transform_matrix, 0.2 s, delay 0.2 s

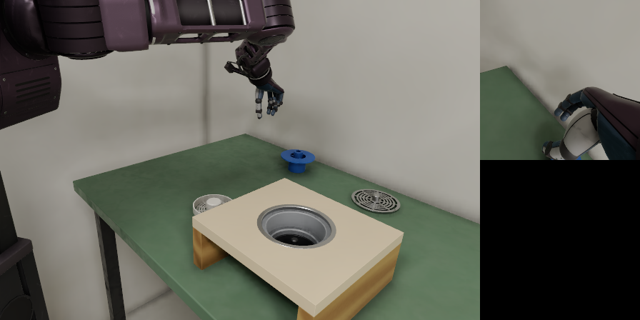R 615 -335 148, 0 0 -100, 90 -43 0, 40, tips 13 13 104, 20 65 105, 5 66 105, -8 34 55, -18 33 50. Base. Camera -388 -506 437, 89 22 -40, 25 -97 3
matrix: 0.435 0.901 -0.001 0.615 0.901 -0.435 0.003 -0.335 0.002 -0.003 -1.000 0.148; gripper: 0.040; thumb: 0.013 0.013 0.104; index: 0.020 0.065 0.105; middle: 0.005 0.066 0.105; ring: -0.008 0.034 0.055; little: -0.018 0.033 0.050
base: 0.000 0.000 0.000

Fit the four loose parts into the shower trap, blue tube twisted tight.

matrix: 0.513 0.858 -0.002 0.589 0.858 -0.513 0.006 -0.411 0.004 -0.005 -1.000 0.136; index: 0.020 0.066 0.105; ring: -0.008 0.035 0.054
